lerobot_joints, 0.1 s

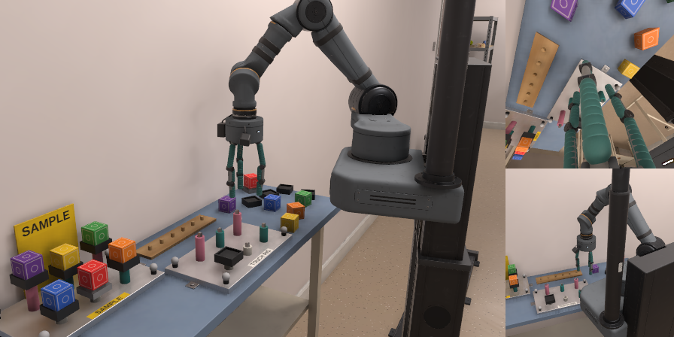R joints 78 -102 31 112 -10 42 40, 409 -12 119, 0 1 -100, -47 -88 -1, 70. Torso joints 793. Base. Camera 46 1133 543, 27 -92 -29, -96 -28 0
{"j1.pos": 78.3, "j2.pos": -101.9, "j3.pos": 30.7, "j4.pos": 112.3, "j5.pos": -10.1, "j6.pos": 42.4, "j7.pos": 40.2, "grip.pos": 55, "t1.pos": 792.6, "forward.pos": 0.0, "left.pos": 0.0, "turn_left.pos": 0.0}

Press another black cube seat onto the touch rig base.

{"j1.pos": 80.0, "j2.pos": -95.3, "j3.pos": 30.7, "j4.pos": 112.4, "j5.pos": -10.9, "j6.pos": 42.6, "j7.pos": 29.1, "grip.pos": 55, "t1.pos": 792.6, "forward.pos": 0.0, "left.pos": 0.1, "turn_left.pos": 0.0}
